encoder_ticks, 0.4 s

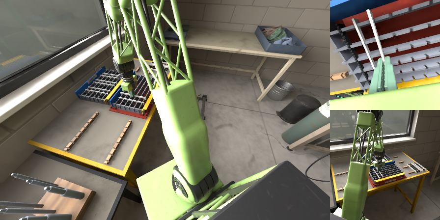R joints -7 26 127 0 27 -39, 653 76 56, 0 0 -100, 73 -69 0, 3. Torso joints 559. Base. Camera 9 159 627, 58 -30 -76, -46 -89 0
1964,2349,3488,2046,2356,1602,3,559,0,0,2048

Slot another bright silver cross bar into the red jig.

1964,2364,3497,2045,2332,1602,0,559,0,0,2048
